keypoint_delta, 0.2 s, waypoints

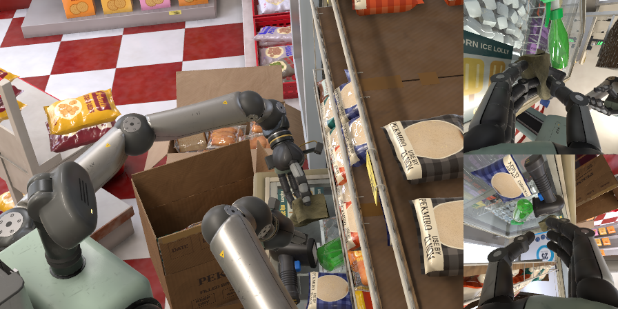R -15 1101 1126, 23 79 57, -93 0 37, 19, tips 0 -19 145, 23 17 147, 0 18 147, -23 17 147. L 38 1222 1367, 27 52 -81, 13 -85 -51, 6, tips 0 16 147, 23 -29 155, 0 -8 144, -23 -12 147. Camera 2109, -7 61 79, 99 11 0

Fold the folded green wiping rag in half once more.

R500500500504500498496500502t500499500i500500500m500500500r500500500 L498506508499501501501492495t500494498i500503500m500506498r500500500
